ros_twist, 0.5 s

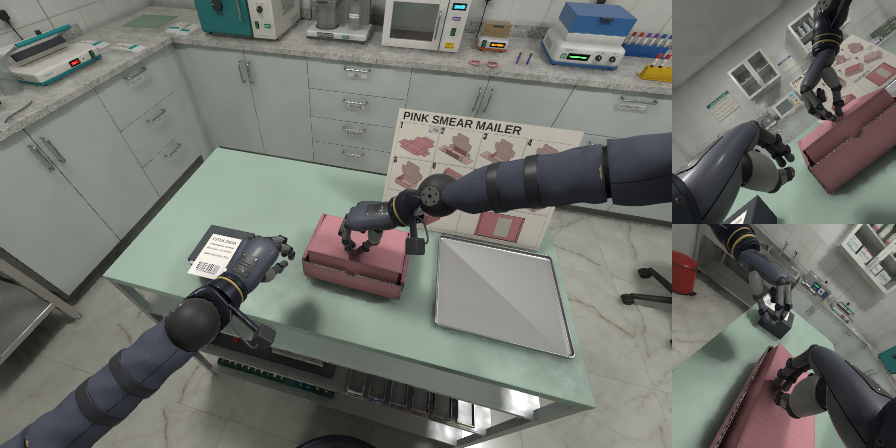R 521 -43 987, 4 13 -99, 29 95 14, 4, tips 15 37 124, 24 56 125, 6 56 125, -10 40 66, -21 39 60. L 483 106 996, 55 -27 -79, -71 34 -61, 4, tips 15 -37 125, 24 -56 125, 6 -56 125, -10 -40 66, -22 -39 60. Base. Head 0 49. Camera 128 0 1515, 66 0 -75, 0 -100 0

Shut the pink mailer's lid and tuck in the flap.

right_twist: {linear: {x: -0.003, y: 0.001, z: -0.025}, angular: {x: 0.00, y: 0.00, z: 0.00}}
right_gripper: {position: 0.004}
right_thumb: {thumb_x: 0.000, thumb_y: 0.000, thumb_z: 0.000}
right_index: {index_x: 0.000, index_y: 0.000, index_z: 0.000}
right_middle: {middle_x: 0.000, middle_y: 0.000, middle_z: 0.000}
right_ring: {ring_x: 0.000, ring_y: 0.000, ring_z: 0.000}
right_little: {little_x: 0.000, little_y: 0.000, little_z: 0.000}
left_twist: {linear: {x: 0.000, y: 0.000, z: 0.000}, angular: {x: 0.00, y: 0.00, z: 0.00}}
left_gripper: {position: 0.004}
left_thumb: {thumb_x: 0.000, thumb_y: 0.000, thumb_z: 0.000}
left_index: {index_x: 0.000, index_y: 0.000, index_z: 0.000}
left_middle: {middle_x: 0.000, middle_y: 0.000, middle_z: 0.000}
left_ring: {ring_x: 0.000, ring_y: 0.000, ring_z: 0.000}
left_little: {little_x: 0.000, little_y: 0.000, little_z: 0.000}
cmd_vel: {linear: {x: 0.000, y: 0.000}, angular: {z: 0.000}}
head: {pan: 0.00, tilt: 0.00}
